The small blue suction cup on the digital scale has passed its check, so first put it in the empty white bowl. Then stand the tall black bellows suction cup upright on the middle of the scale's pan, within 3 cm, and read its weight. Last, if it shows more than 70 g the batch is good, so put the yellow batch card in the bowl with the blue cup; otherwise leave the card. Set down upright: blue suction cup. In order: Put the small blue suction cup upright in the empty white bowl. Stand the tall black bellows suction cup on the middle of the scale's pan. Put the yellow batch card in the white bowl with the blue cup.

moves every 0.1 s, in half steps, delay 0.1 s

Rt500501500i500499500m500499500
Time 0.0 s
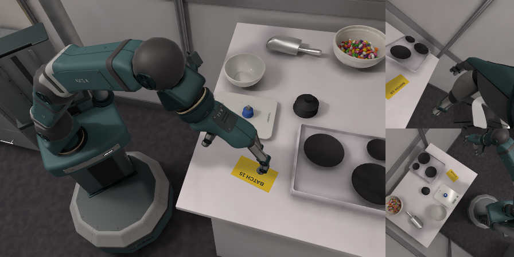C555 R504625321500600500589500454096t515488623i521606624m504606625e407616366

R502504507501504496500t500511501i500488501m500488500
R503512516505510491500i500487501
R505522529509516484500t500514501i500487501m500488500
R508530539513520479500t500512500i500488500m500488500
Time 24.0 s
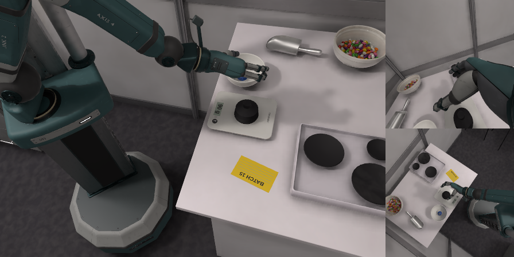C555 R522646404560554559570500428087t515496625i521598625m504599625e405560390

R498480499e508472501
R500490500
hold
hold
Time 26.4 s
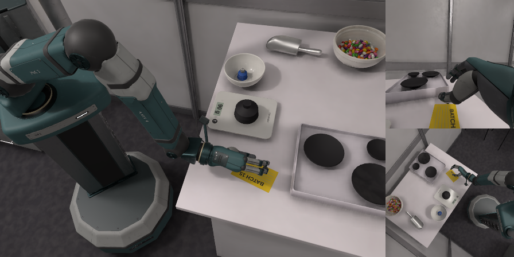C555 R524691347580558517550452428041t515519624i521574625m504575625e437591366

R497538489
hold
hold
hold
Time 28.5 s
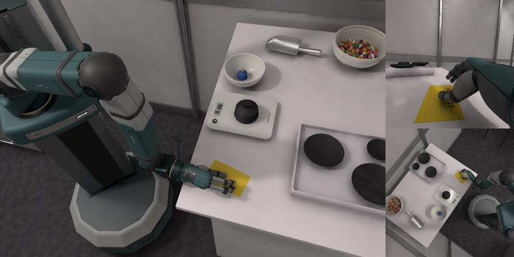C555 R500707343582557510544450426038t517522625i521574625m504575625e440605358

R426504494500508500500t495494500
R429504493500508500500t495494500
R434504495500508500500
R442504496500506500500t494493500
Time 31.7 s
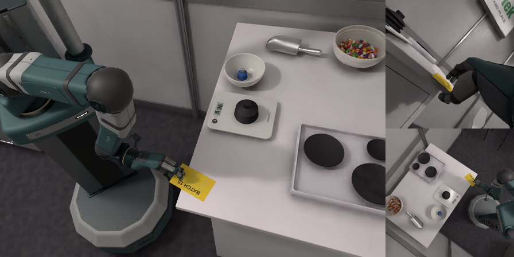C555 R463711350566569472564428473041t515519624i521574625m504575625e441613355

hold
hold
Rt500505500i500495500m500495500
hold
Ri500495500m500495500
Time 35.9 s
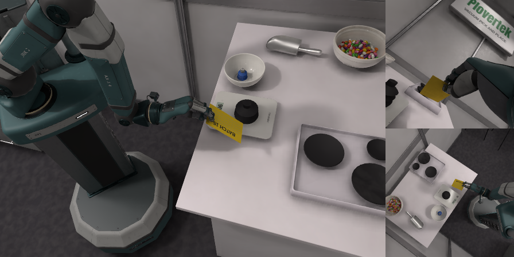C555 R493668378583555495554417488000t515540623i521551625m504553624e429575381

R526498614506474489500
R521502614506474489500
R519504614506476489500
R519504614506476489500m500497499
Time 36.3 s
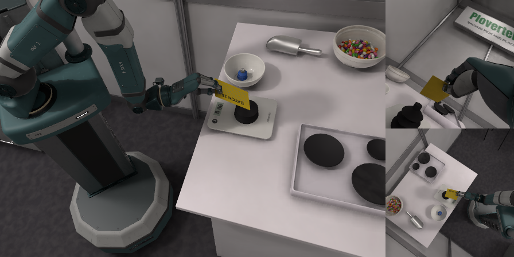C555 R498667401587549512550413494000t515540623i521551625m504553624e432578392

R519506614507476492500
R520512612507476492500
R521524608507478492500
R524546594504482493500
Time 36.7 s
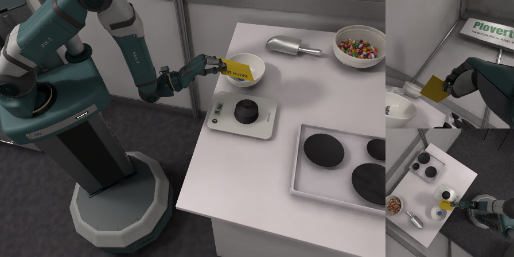C555 R503668424586542528544410498000t515540623i521551625m504552624e435584404

R526572574504486495500
R524582550503492497500
R517576525
R511558510
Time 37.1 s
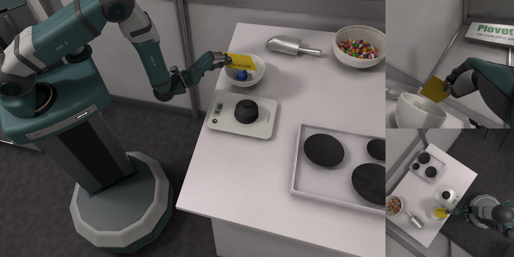C555 R508681440585537538541409500000t515540623i521551625m504552624e440600413

R507542504
R504526501
hold
hold
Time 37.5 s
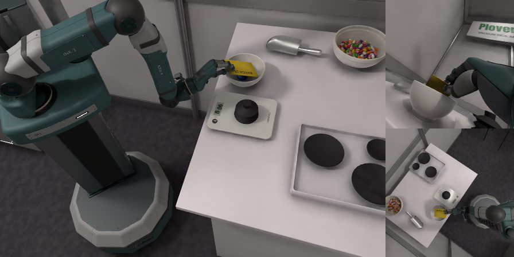C555 R510690442585537538541409500000t515540623i521551625m504552624e443610414

R500500500
hold
R502498501500500500500t500503499i499497499m500499499
R502496501t500499500i500500501m500500501
R502494501t500498500i500502500m500502500
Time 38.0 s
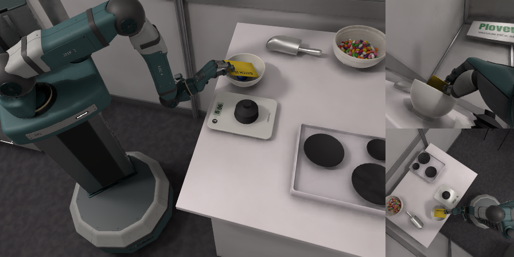C555 R510691442584537538541409500000t515539623i521551625m504552624e443610414

R503496499t500496500i501504500m500504500
R499492497t500489501i500514500m500513500
R488486492t500476501i500521500m500523501
R478480489t500479501i500523500
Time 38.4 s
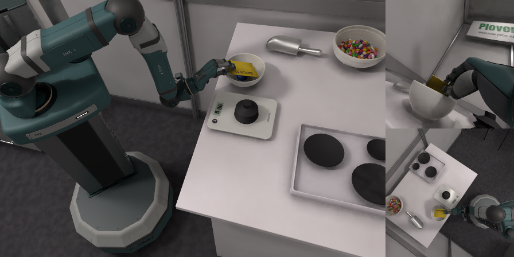C555 R510689442585537538541409500007t515535623i522556625m504557625e442609414

R473478487500500500500i500517500m500515500
R463472484499500502500t500493500
R453462478499502504500
R439452474498502506500t500499500
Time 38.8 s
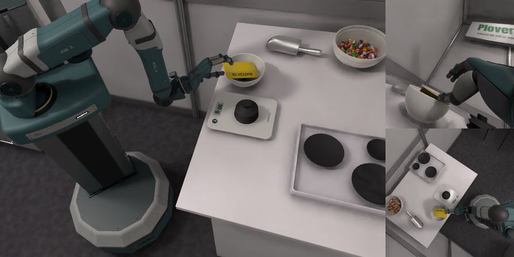C555 R505685439584538538541409500049t515514624i522579625m504579625e441603413

R434448472497502508500
R437452475497502508500
R447460481497500508500
R466476487498500506500
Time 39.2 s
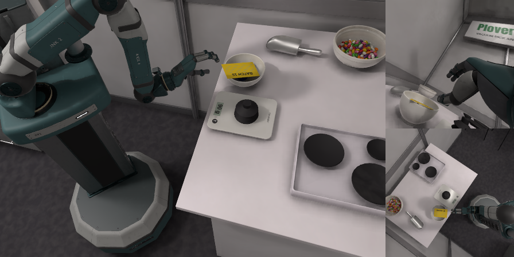C555 R492675433583543536546411501052t515513624i522580625m504580625e436589411

R485490495
R496498499
hold
hold
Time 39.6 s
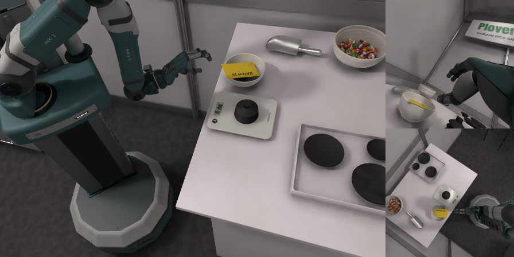C555 R487672432582546535548412501052t515513624i522580625m504580625e434585410

hold
hold
hold
hold
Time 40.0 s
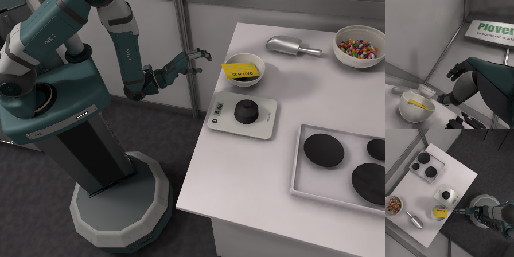C555 R487672432582545535548412501052t515513624i522580625m504580625e434585410

hold
hold
hold
hold
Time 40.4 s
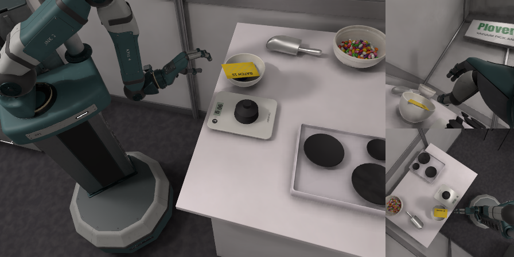C555 R487672432582545535548412501052t515513624i522580625m504580625e434585410

done
